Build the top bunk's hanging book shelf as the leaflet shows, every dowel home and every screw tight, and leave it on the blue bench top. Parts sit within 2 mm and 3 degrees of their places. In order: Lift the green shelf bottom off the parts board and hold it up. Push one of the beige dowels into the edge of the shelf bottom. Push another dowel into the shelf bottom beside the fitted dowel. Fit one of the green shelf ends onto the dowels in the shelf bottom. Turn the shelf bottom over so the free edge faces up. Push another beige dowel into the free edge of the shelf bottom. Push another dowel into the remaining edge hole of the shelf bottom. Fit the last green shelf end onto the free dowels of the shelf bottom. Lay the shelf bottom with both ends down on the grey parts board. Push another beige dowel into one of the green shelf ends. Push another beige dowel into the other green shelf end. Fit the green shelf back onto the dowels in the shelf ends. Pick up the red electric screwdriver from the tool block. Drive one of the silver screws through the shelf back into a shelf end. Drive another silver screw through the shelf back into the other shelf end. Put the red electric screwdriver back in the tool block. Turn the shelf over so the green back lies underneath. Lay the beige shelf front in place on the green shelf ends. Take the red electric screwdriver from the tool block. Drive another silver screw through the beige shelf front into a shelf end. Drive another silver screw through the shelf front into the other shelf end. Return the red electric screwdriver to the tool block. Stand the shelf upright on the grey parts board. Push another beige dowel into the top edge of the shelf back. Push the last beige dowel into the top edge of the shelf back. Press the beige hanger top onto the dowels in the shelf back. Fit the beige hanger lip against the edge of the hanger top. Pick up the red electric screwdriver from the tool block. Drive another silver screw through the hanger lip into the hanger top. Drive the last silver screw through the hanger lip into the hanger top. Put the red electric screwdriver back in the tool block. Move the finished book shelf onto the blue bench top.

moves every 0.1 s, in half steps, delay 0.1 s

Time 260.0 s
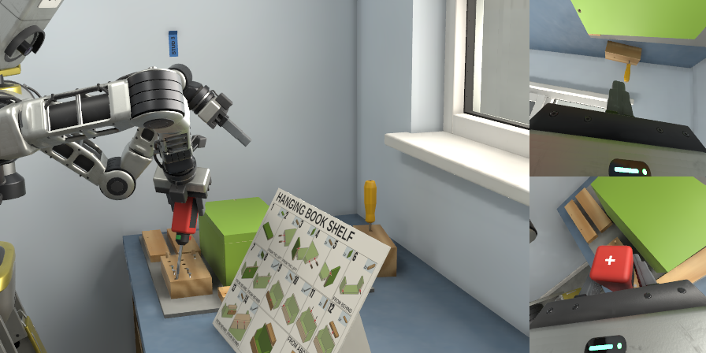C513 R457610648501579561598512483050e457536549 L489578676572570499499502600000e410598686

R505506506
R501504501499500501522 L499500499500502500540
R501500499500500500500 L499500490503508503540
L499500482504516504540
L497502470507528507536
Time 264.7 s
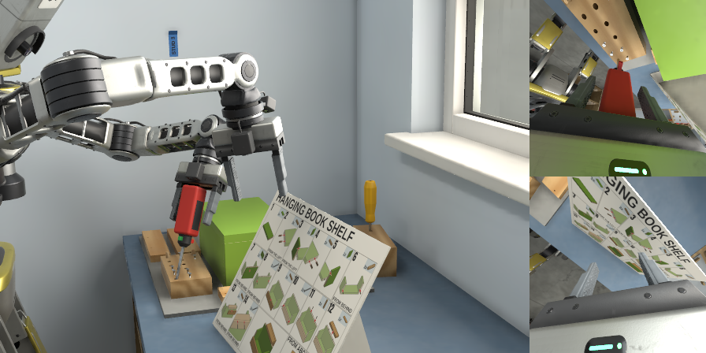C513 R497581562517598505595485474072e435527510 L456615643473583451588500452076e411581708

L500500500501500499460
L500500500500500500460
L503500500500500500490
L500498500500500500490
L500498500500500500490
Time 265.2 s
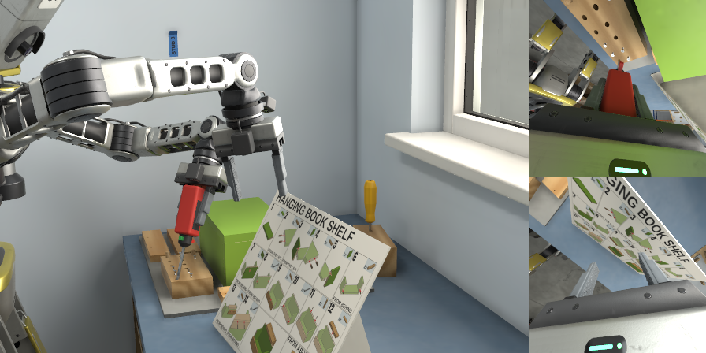C513 R498581562517598505595485474072e435527510 L456615643473583452588501452042e411580708

hold
hold
hold
L496496493507500496500
L491490484516500491500
L488488478520500487500
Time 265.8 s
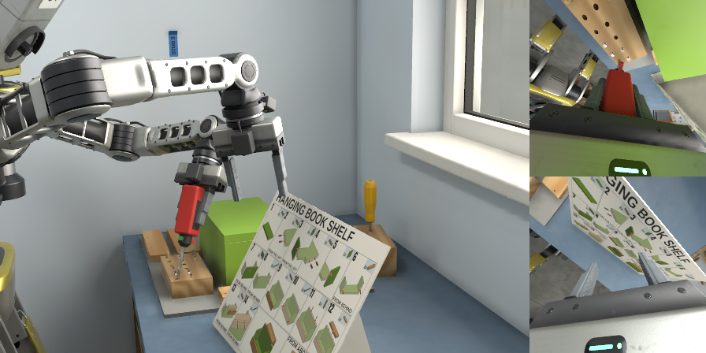C513 R498581562517598505595485474072e435527510 L455615642475586455588501452042e412579707

L487486477522500488500
L490480480519500491500e517474492
L492472486513500493500
L495466488509500495500
L495462491507500496500
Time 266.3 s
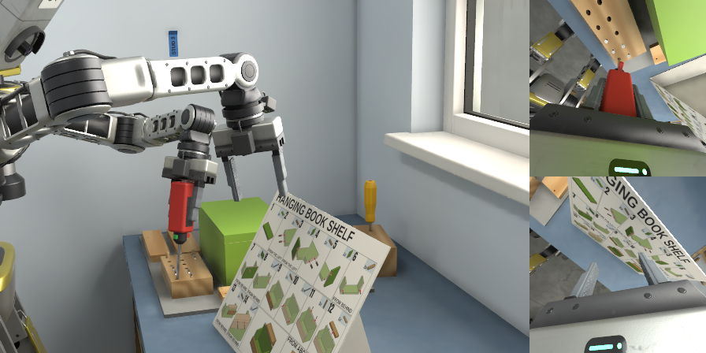C513 R498581562517598505595485474072e435527510 L453610637483594470588500452042e416574705

L496460501507492499500
L495462510507480499500
L496474522508464500500
L494486532511450503500
L494492541513440505500
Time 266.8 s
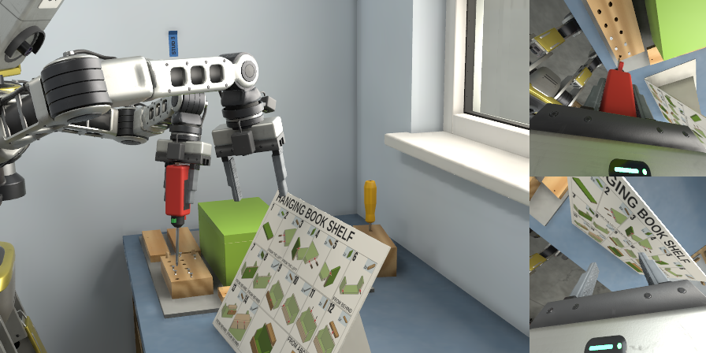C513 R498581562517598505595485474072e435527510 L452601640490596475596503471042e415570708

L494492544511436503500
L492490545511434503500
L492492545510432502500
L494492544507432502500
L492492545506432500500
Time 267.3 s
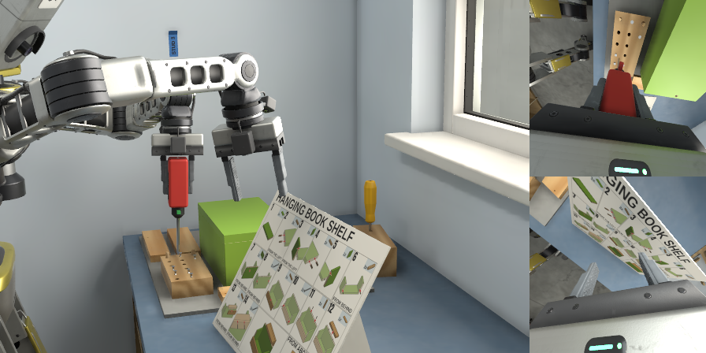C513 R498581562517598505595485474072e435527510 L450600651501598483595505531042e409568717

L492490545506432500500
L491490544504434499500
L494490544503434497500e470488530
L494492544502434496500
L494492538500440494500
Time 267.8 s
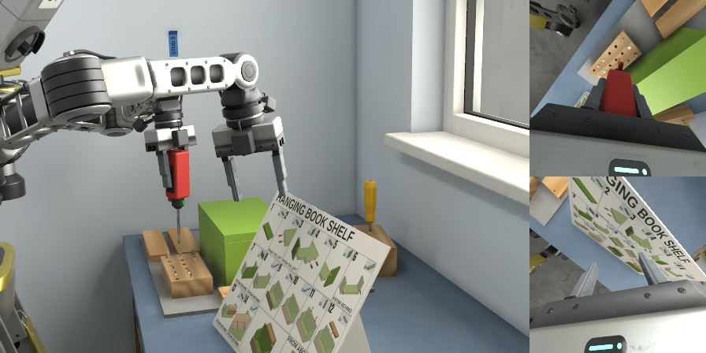C513 R498581562517598505595485474072e435527510 L448598664511599490558501581042e401566725

L494494532500452497500
L496508522500468497500
L497522511501482499500
L498518504500492500500
hold
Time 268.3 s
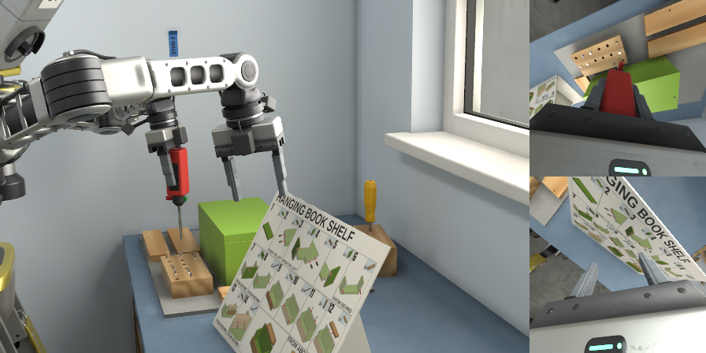C513 R498581562517598505595485474072e435527510 L447600670516599496528500596042e397567727

L500498500
hold
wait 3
L496512498
L494526497
L496528498
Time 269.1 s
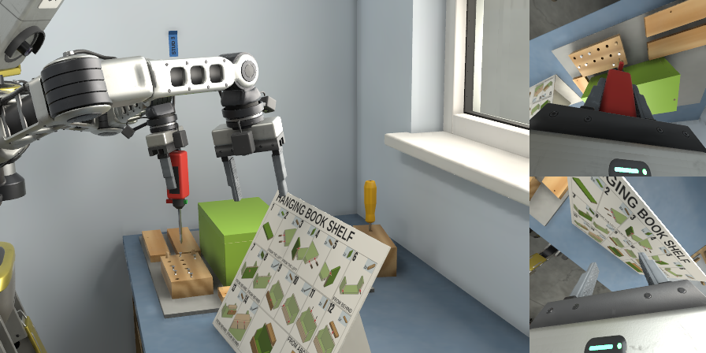C513 R498581562517598505595485474072e435527510 L446602670516599495528500596042e396569727

L497522500
L499518501
L500514500
L500516500
hold
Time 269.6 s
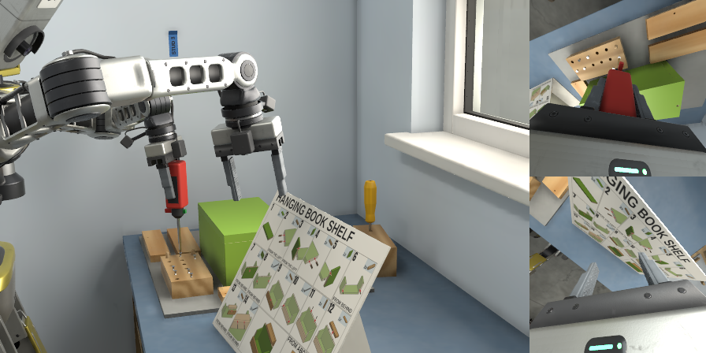C513 R497580561517598505595485474072e435527510 L446606670517599496528500596042e395570728

hold
L500510500
L501500499
L501486499
L501472499
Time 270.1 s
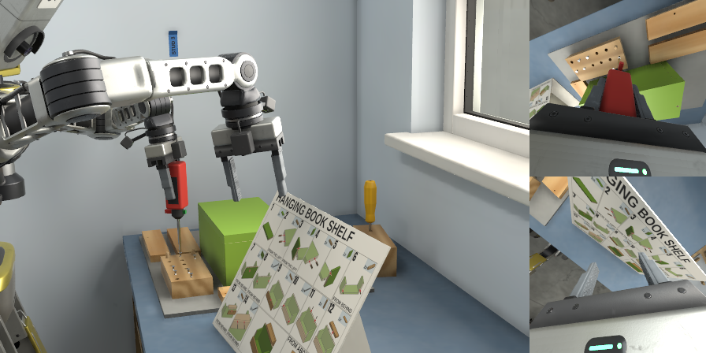C513 R498581562517599505595485474072e435527510 L446606670516599495528500596042e395570727

L500460500
L500454500
L500448500
L503442497e516454499
L507434496e515434502
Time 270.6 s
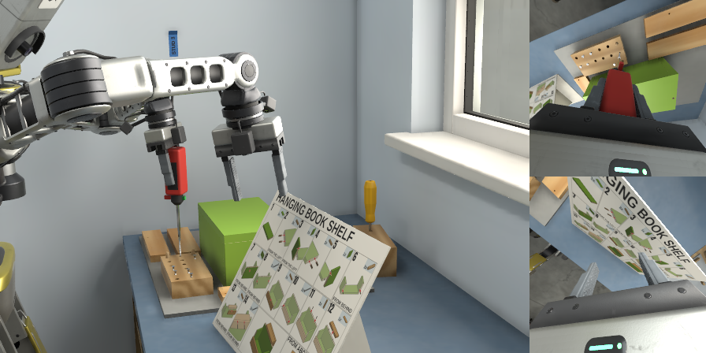C513 R498581562517598505595485474072e435527510 L446595670516599495528500596042e398563727

L514420492e521422494
Re500498500 L522408488e526416484
L539410480e532416473
L556422473e540428461
L576448465501500499500e552448444
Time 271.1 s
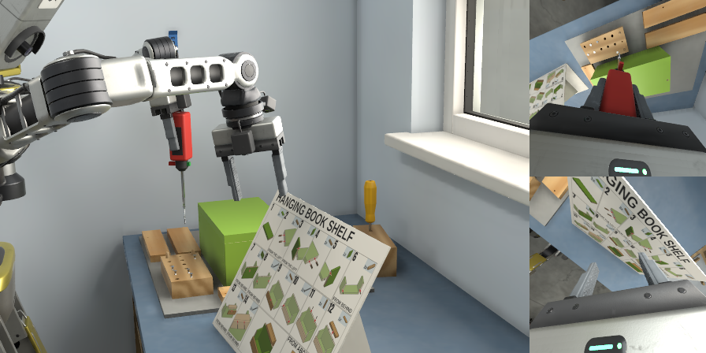C513 R497581562517598505595485474072e435527510 L453573666516599495528500596042e406542722

L588472460
L592486456
L595490456
L595494456
L592496456
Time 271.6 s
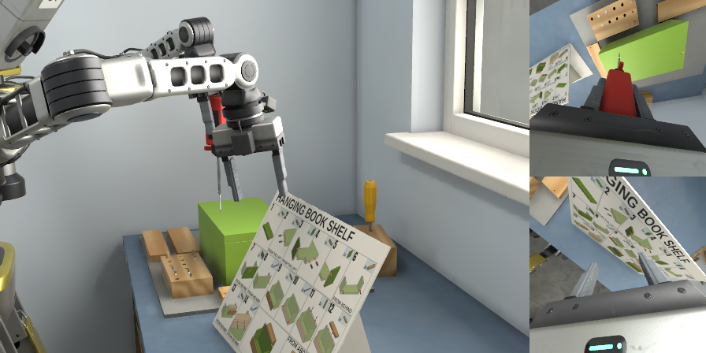C513 R498581562517598505595485474072e435527510 L477567655515599496528500596042e421537701

L591494457
L584496461
L556510475
L529522487
L511518498
